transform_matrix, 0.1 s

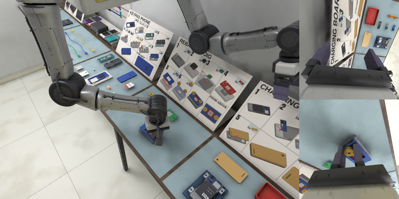R 345 -53 48, 0 0 -100, -42 -91 0, 24. L 617 273 329, 38 0 -93, 0 -100 0, 94. Base. Camera 683 -358 747, -54 43 -73, 62 79 0
right matrix: 0.909 -0.418 0.002 0.345 -0.418 -0.909 -0.001 -0.053 0.002 0.000 -1.000 0.048; gripper: 0.024
left matrix: 0.926 -0.001 0.376 0.617 -0.002 -1.000 0.002 0.273 0.376 -0.003 -0.926 0.329; gripper: 0.094
base: 0.000 0.000 0.000

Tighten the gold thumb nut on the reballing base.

right matrix: 0.908 -0.418 0.001 0.345 -0.418 -0.908 -0.002 -0.053 0.002 0.002 -1.000 0.043; gripper: 0.018
left matrix: 0.926 -0.001 0.376 0.617 -0.002 -1.000 0.002 0.273 0.376 -0.002 -0.926 0.329
